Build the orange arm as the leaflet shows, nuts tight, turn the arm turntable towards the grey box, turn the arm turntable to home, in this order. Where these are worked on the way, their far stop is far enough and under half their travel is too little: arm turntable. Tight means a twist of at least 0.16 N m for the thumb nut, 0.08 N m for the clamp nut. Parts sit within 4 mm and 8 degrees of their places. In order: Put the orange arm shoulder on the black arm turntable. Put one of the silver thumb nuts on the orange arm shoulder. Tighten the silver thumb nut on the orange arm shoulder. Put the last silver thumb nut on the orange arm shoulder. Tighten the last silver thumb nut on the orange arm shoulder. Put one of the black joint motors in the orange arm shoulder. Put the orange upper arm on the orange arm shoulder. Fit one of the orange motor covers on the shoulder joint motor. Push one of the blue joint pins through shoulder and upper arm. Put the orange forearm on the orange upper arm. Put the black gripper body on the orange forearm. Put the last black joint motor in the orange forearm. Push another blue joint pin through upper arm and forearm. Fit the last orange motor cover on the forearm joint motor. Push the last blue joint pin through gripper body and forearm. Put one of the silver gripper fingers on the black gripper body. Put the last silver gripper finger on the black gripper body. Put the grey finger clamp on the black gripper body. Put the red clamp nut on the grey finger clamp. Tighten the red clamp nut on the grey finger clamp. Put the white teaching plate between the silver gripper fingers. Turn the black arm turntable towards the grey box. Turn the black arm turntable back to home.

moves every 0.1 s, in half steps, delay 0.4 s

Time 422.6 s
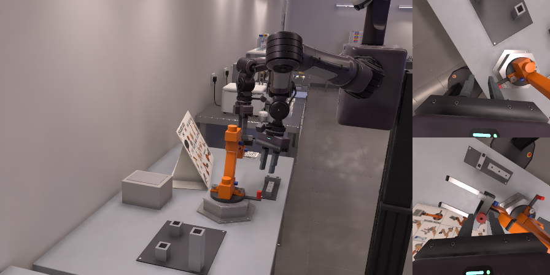C516 R545615663499600496532497405035e610534700 L559621564486598488436500577032e556514510

R502500500502442502500
R502500498500440504500
R502498498500440504500
R504498500502440502500
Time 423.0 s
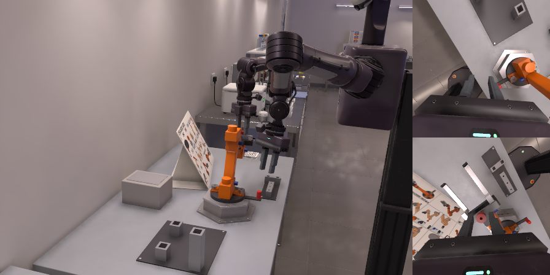C516 R545615663499600497571498430035e610532700 L559621564486598488437500577032e556514510

R504498500502440502500
R502498500500442502500
R502498500500442502500
R502498500502440504500
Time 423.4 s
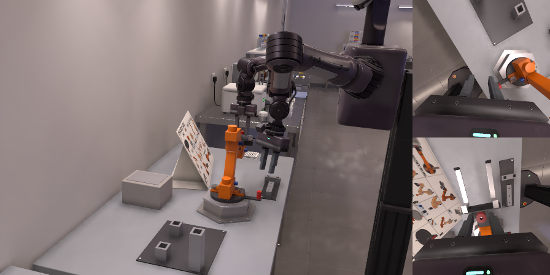C516 R545615663499600497595500469035e610530700 L559621564486598488437500577032e556514510

R504498500502440504500
R504498500500440502500
R502500500500442502500
R502500500502442502500
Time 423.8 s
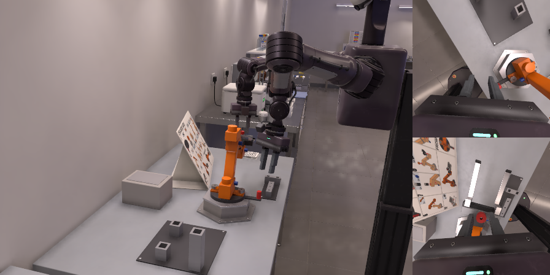C516 R545615663499600497599502515035e610529699 L559621564486598488437500577032e556514510

R504498500502440502500
R504498500500440504500
R504498500500454502500
R502498500
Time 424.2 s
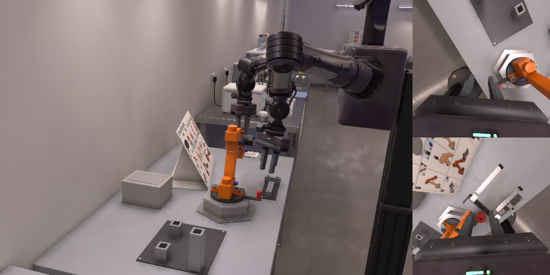C516 R546615663498600497582503558035e610527699 L559621564486598488437500577032e556514510

R502498500500496500500
hold
hold
hold
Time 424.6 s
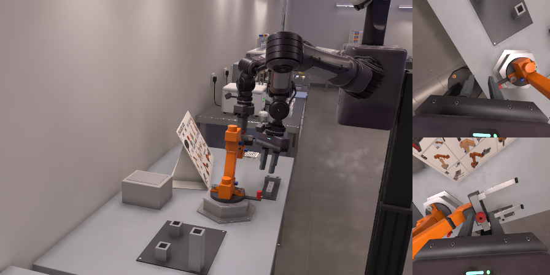C516 R546615663498600496550504586035e610525699 L559621564486598488437500577032e556514510

hold
hold
R502500498500500502496
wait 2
R502498500500500500506
R502498500500500500506
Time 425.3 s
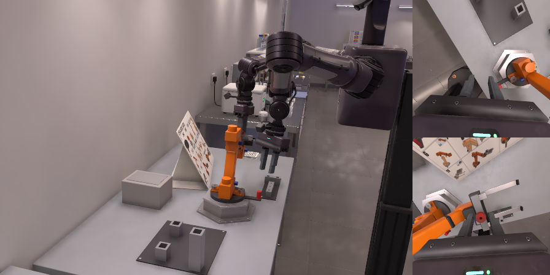C516 R546615663498600496549504587035e610525698 L559621564486598488437500577032e556514510

R504498500500500500506
R504498500500500500506
R502498500500500500506
R502498500500500500506
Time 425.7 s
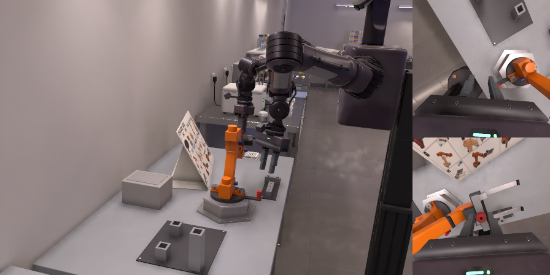C516 R546615663498600496549504587027e610525699 L559621564486598488437500577032e556514510

hold
R504500500500500500506
hold
hold
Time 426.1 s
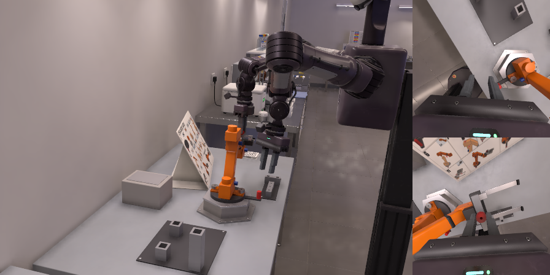C516 R546615663498600496549504587022e610525699 L559621564486598488437500577032e556514510

hold
hold
hold
R502498502
hold
hold
hold
hold
R504498500
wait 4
R502498500500518500500
R502498500500550498500
R502500502500572498500
R504500502500576498500
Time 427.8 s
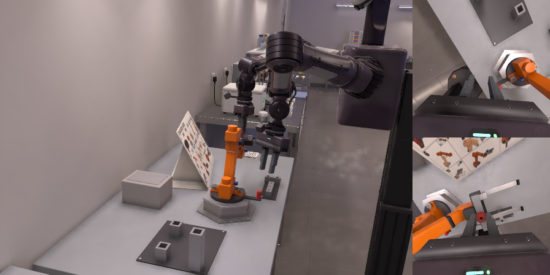C516 R546615663498600496549504587022e610525699 L559621564486598488437500577032e556514510

R504498500498576498500
R502498500498576496500
R502500502500576496500
R502500500500578498500
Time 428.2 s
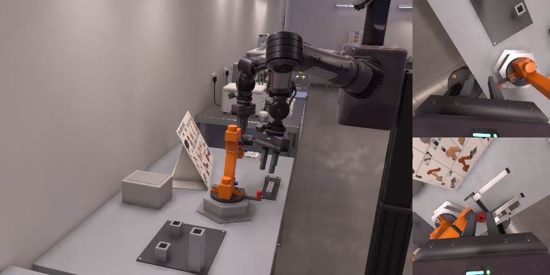C516 R546615663498600497579504561022e610527699 L559621564486598488437500577032e556514510

R504498500498578498500
R504498502498576498500
R502500502500576498500
R502498502500578498500
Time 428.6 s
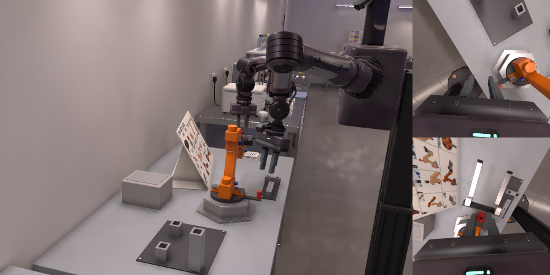C516 R545615663499600497600501506022e610530699 L559621564486598488436500577032e556514510

R504498500500576498500
R504500500500576498500
R502500502500578498500
R502500502498578498500
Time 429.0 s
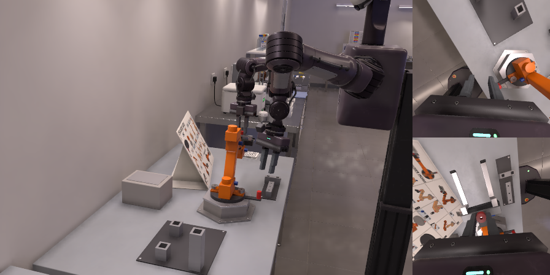C516 R545615663500600497586499449022e610534699 L559621564486598488436500577032e556514510

R502498500500576498500
R502498500500576498500
R502498500500576498500
R504500500498576498500
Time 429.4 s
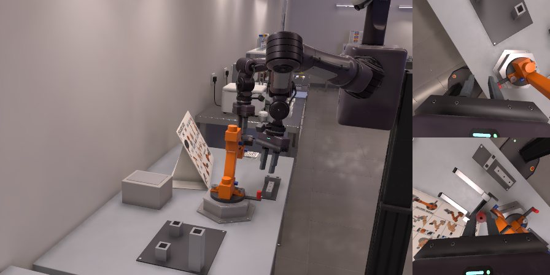C516 R545615663500600496542497409022e610536700 L559621564486598488437500577032e556514510

R504498500498578498500
R504498500500560498500
R502498500500528498500
R502500500500506500500
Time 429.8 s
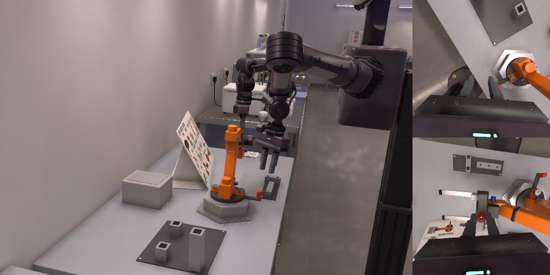C516 R544615663499600496484496401022e610536700 L559621564486598488437500577032e556514510

hold
hold
R502498500500500500514
hold
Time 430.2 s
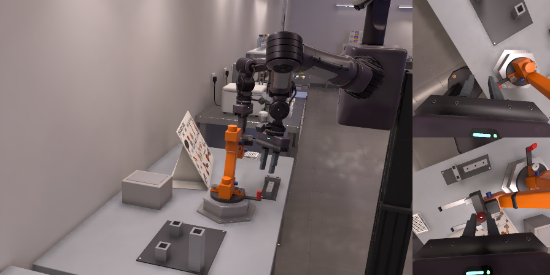C516 R545615664500600495451496413022e610536700 L559621564486598488437500577032e556514510

hold
hold
hold
hold
hold
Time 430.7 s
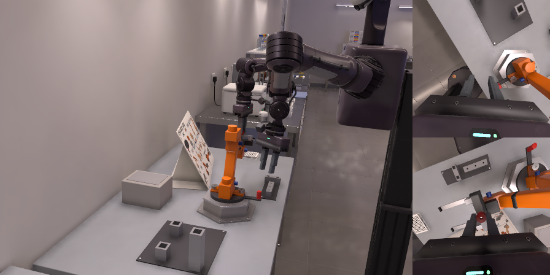C516 R545615664500600495451495413022e610536700 L559621564486598488437500577032e556514510

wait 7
R504500500500486500500
R504500500500462502500
R504498500502446504500
R504498500502440502500
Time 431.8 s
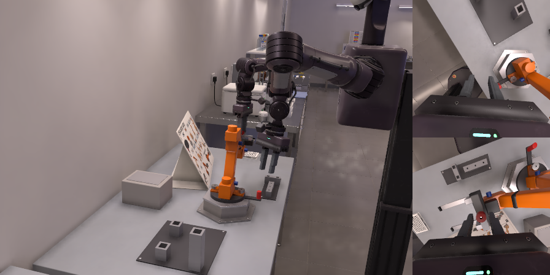C516 R545615664500600495451496413036e610536700 L559621564486598488436500577032e556514510

R504498500500440502500
R502498500500440502500
R504498500502440502500
R504498498502442502500
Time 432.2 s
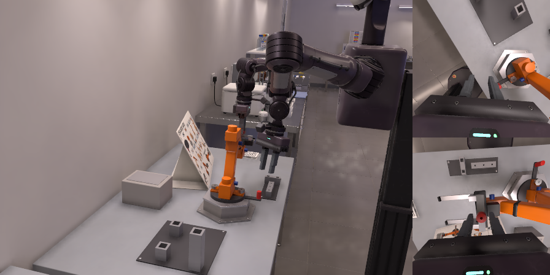C516 R545615664499600496480496402036e611536700 L559621564486598488437500577032e556514510

R502498498500442504500
R502500500500440504500
R504500500502440502500
R504498498502440502500
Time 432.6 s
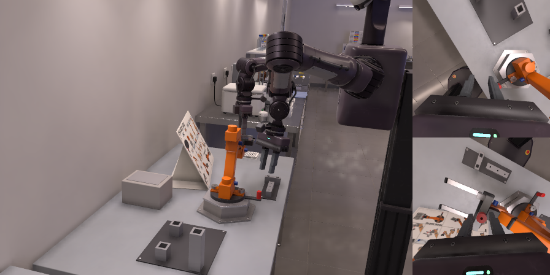C516 R545615663500600496526496404036e610534700 L559621564486598488437500577032e556514510

R502498500502440502500
R502498500502442502500
R502498500500442502500
R504500500500440502500
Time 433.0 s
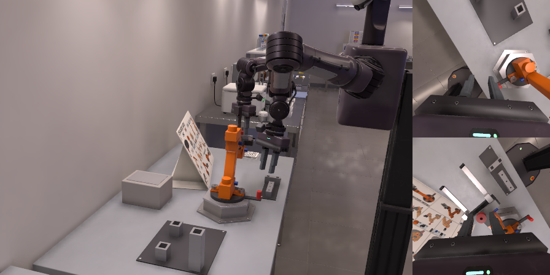C516 R545615663500600497567498426036e610533699 L559621564486598488437500577032e556514510

R504500500502440504500
R502498498502440504500
R502498500500442502500
R502498500500442502500
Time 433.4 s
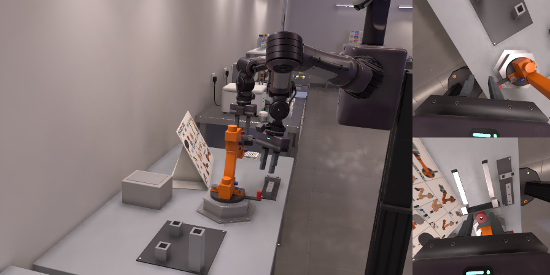C516 R545615663500600497593499463036e610531699 L559621564486598488437500577032e556514510

R502498500502440502500
R504498500502440502500
R504498500500440504500
R502498502500442504500
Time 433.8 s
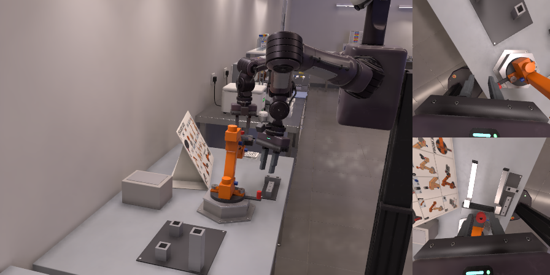C516 R545615663499600497600501509036e610529699 L559621564486598488437500577032e556514510

R504500502502442502500
R502498500502440502500
R502498498500440502500
R504500498500454502500
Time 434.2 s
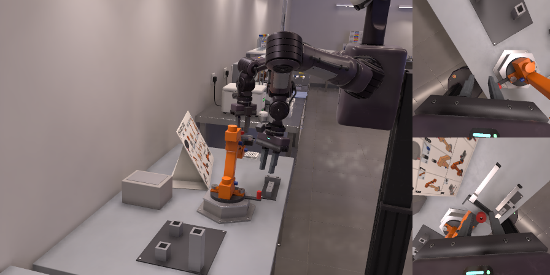C516 R546615663498600497585503553036e610527699 L559621564486598488437500577032e556514510

hold
R502498500500496500500
R502498500
hold
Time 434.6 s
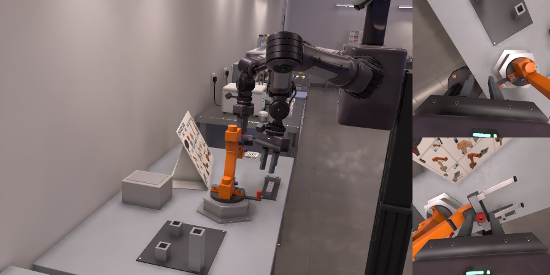C516 R546615663498600497553504584036e610525698 L559621564486598488437500577032e556514510

R504498502
hold
hold
hold
R502500500500500502496
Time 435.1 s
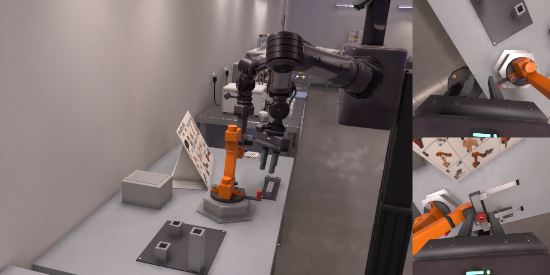C516 R546615663498600497549504587036e610525698 L559621564486598488437500577032e556514510

hold
R504498500500500500500
hold
R502498498500500500496
hold
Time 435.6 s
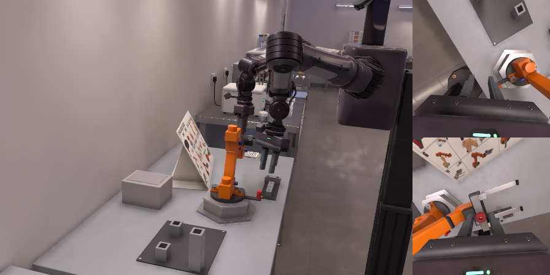C516 R546615663498600497549504587036e610525699 L559621564486598488437500577032e556514510

R502500500500500500496
hold
R504498500500500500496
hold
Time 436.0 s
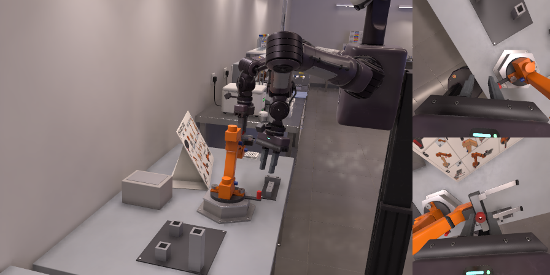C516 R546615663498600497549504587028e610525699 L559621564486598488437500577032e556514510

R504498500500500500496
hold
hold
hold
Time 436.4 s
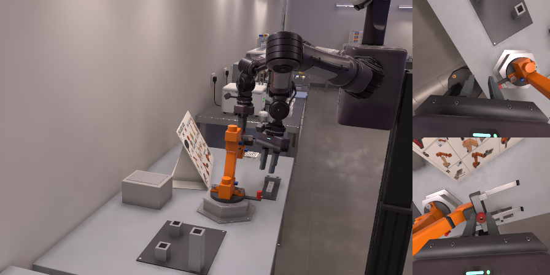C516 R546615663498600497549504587022e610525699 L559621564486598488436500577032e556514510

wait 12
R502498502500518500500
R502498502500550498500
R504498500498570498500
R504500500498576498500
R504498500500576498500
R502498500500576498500
